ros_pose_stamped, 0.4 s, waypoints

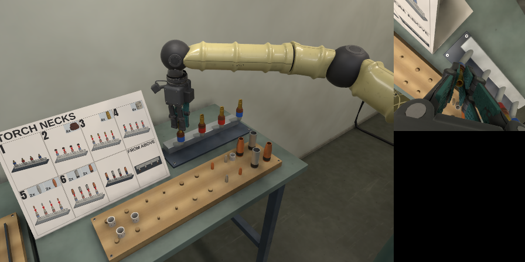R 788 232 134, 0 0 -100, 67 -74 0, 11. Camera 55 452 643, 76 -29 -58, -37 -93 -2
pose: {position: {x: 0.7883, y: 0.2324, z: 0.1335}, orientation: {x: -0.932, y: -0.362, z: 0.000, w: 0.002}}
gripper: {position: 0.0110}

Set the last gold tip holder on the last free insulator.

pose: {position: {x: 0.7886, y: 0.2324, z: 0.1256}, orientation: {x: -0.934, y: -0.356, z: -0.002, w: 0.000}}
gripper: {position: 0.0001}
